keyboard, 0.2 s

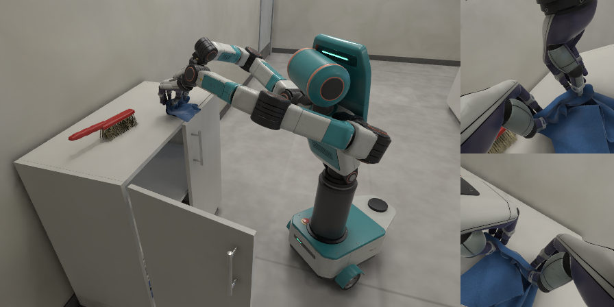R -206 497 1228, -4 98 -17, -92 3 39, 0, tips 17 36 123, 22 53 120, 4 51 120, -12 52 118, -26 54 107. L -246 487 1146, -30 93 20, 78 36 -52, 0, tips 17 -36 123, 21 -52 120, 4 -51 120, -12 -52 118, -26 -54 107. Camera 1350, 0 54 84, 100 0 0

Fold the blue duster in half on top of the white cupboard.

R> d2 r10 s1 i1 q1 x1 L> d3 r10 s1 x1
